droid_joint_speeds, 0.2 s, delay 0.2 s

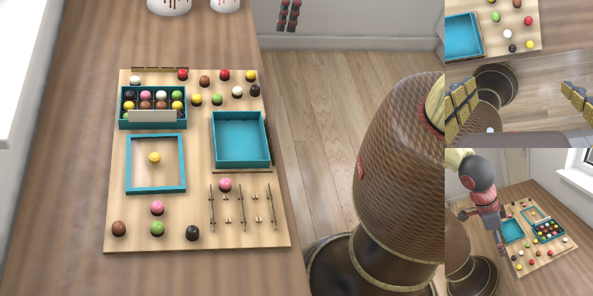R joints 37 4 25 108 0 43 -37, 410 -289 1040, 0 0 -100, 0 -100 0, 132. Torso joints 260. Base. Camera 572 798 1722, -3 -68 -74, -100 -4 7

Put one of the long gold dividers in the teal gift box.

[-0.15, 0.48, 0.00, -0.44, -0.01, -0.03, 0.07, 0.30, 0.000, 0.000, 0.000, 0.00]
